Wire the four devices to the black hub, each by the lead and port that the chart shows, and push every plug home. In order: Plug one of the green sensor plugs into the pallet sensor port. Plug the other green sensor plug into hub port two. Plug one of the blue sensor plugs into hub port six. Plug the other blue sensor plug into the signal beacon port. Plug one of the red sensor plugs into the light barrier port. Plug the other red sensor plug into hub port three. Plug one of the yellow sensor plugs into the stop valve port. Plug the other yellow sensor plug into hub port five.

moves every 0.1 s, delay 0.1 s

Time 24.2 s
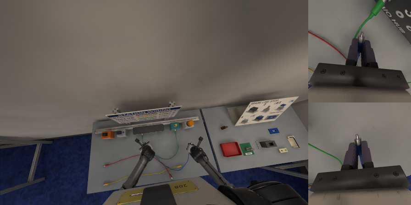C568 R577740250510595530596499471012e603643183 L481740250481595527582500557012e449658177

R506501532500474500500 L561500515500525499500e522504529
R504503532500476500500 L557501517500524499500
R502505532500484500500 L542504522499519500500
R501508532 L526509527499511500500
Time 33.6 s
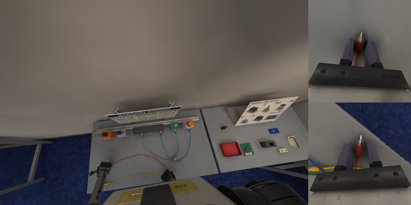C568 R533758190526595481440500420033e552645167 L395758208467594492477500597026e424651163

hold
hold
hold
hold
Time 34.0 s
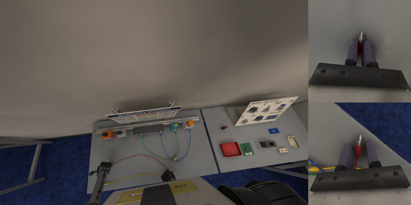C568 R533758189526595481440500420026e552645167 L395758208467594492477500597013e424651163

hold
hold
hold
hold
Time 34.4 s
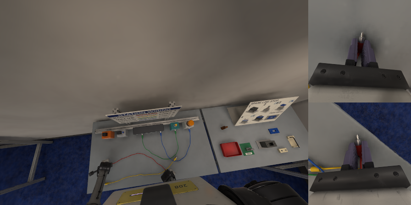C568 R533758189526595481440500420013e552645167 L395758208467594492477500597013e424651163

hold
R499489502500496500500 L501492500500501500500
R497478503500491500500 L502485501500504500500
R495472504500483500500 L503481501500511500500e488489484
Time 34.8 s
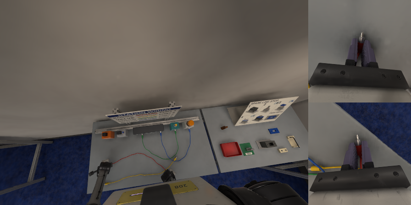C568 R533757190526595481442500419013e553645166 L395757208467594493477500597013e424650162

R493472508500476500500 L504482502500518500500
R489475512500473500500 L505482503500521500500
R487481516500472500500e510501501 L505484503500521500500
R484486522500472500500e508507508 L505486505500521500500
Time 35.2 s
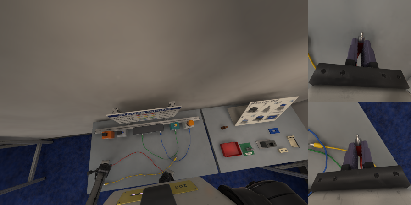C569 R530745193530595490469500405013e556641160 L397749209466594500499500600013e418645155

R481491528500472500500e504511514 L504488507500521500500
R478495531500472500500e500514518 L502490509500521500500
R477497531500472500500e499515521 L501491511500522500500
R476499531500472500500 L501492514500522499500
